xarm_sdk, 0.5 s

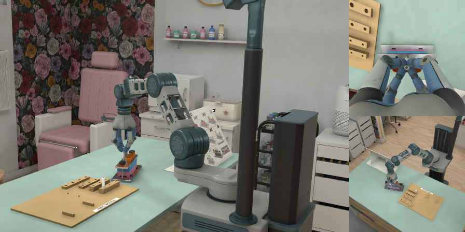R 653 -177 976, 0 0 -100, -39 -92 0, 8, tips 0 -14 157, 13 0 157, 0 13 157, -13 0 157. Base. Camera -502 1385 1522, 49 -85 -20, -86 -50 3
arm.set_servo_cartesian([652.6, -176.9, 975.7, 179.9, 0.1, -23.2])
arm.set_gripper_position(41)
arm.move_thumb(0.0, -13.7, 156.8)
arm.move_index(13.3, 0.0, 156.8)
arm.move_middle(0.0, 13.0, 157.1)
arm.move_ring(-13.3, 0.0, 156.9)
base.move(0.0, 0.0, 0.0)

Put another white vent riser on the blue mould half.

arm.set_servo_cartesian([652.4, -177.2, 964.1, 179.8, 0.1, -23.2])
arm.set_gripper_position(0)
arm.move_thumb(0.0, -4.9, 152.4)
arm.move_index(0.3, 0.0, 149.6)
arm.move_middle(0.0, -1.5, 149.5)
arm.move_ring(0.7, 0.0, 149.2)
